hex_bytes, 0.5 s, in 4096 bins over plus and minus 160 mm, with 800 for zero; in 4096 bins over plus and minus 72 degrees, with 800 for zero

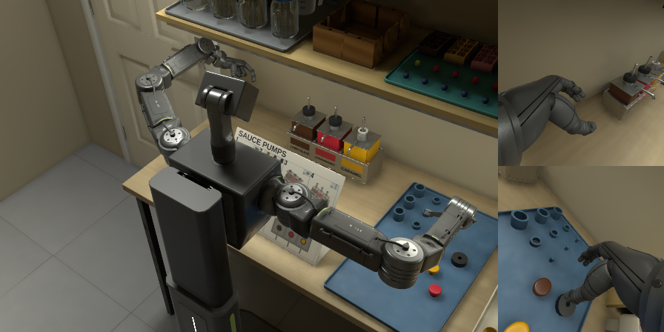R 529 1287 1129, 0 100 1, 48 -1 88, 59, tips 12 3 105, 20 75 105, 5 75 105, -9 33 55, -18 33 50. L -81 1148 1777, 39 77 -51, -80 0 -60, 49, tips 13 -8 104, 20 -70 106, 5 -70 106, -8 -34 55, -18 -33 50. Base. Camera 1391, -4 66 75, 100 6 0

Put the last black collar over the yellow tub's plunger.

66773DA3B7FE7FE84A4358008008008008008008008008008008008008008008008047FF802800800800650800800800800800800800800800800800800800800800800800800
